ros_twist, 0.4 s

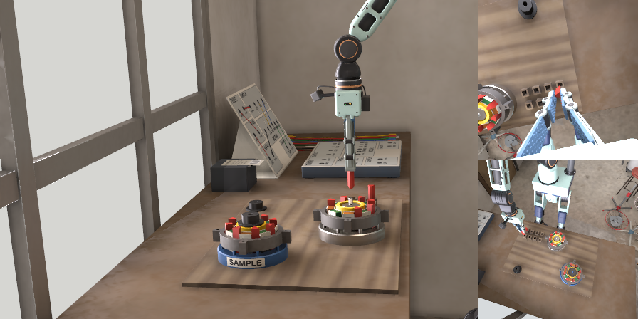R 447 -55 123, 1 0 -100, 5 -100 0, 13. Base. Camera 272 1652 495, 26 -95 -20, -97 -25 -6

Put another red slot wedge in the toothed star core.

twist: {linear: {x: 0.012, y: 0.150, z: 0.101}, angular: {x: 0.00, y: 0.00, z: 1.16}}
gripper: {position: 0.000}
cmd_vel: {linear: {x: 0.000, y: 0.000}, angular: {z: 0.000}}
